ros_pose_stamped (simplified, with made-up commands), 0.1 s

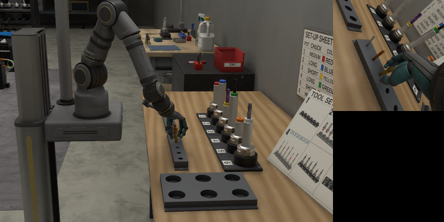R 384 -98 58, 1 0 -100, 90 44 1, 24, tips 13 21 104, 20 58 105, 6 58 106. Base. Camera 211 -1543 616, 9 95 -30, 100 -9 2
pose: {position: {x: 0.3840, y: -0.0977, z: 0.0581}, orientation: {x: 0.530, y: 0.848, z: 0.003, w: 0.002}}
gripper: {position: 0.0242}
thumb: {thumb_x: 0.0128, thumb_y: 0.0211, thumb_z: 0.1044}
index: {index_x: 0.0200, index_y: 0.0578, index_z: 0.1053}
middle: {middle_x: 0.0057, middle_y: 0.0579, middle_z: 0.1057}
base: {forward: 0.0000, left: 0.0000, turn_left: 0.000}

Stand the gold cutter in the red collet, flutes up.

pose: {position: {x: 0.3836, y: -0.0975, z: 0.0578}, orientation: {x: 0.530, y: 0.848, z: 0.003, w: 0.002}}
gripper: {position: 0.0145}
thumb: {thumb_x: 0.0128, thumb_y: 0.0261, thumb_z: 0.1044}
index: {index_x: 0.0200, index_y: 0.0528, index_z: 0.1054}
middle: {middle_x: 0.0057, middle_y: 0.0519, middle_z: 0.1047}
